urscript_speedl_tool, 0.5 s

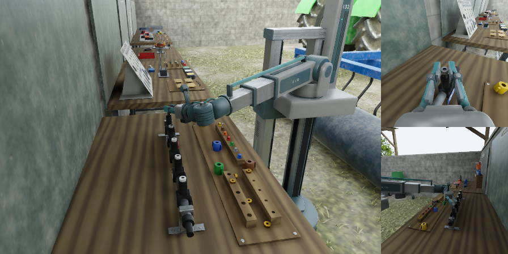R -94 404 1084, -62 17 77, 78 0 62, 18. Camera 568, 0 41 91, 100 1 0

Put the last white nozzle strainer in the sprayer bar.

speedl(in_tool([-0.023, 0.000, 0.004, 0.00, 0.00, 0.00]), a=5)
rq_move(219)
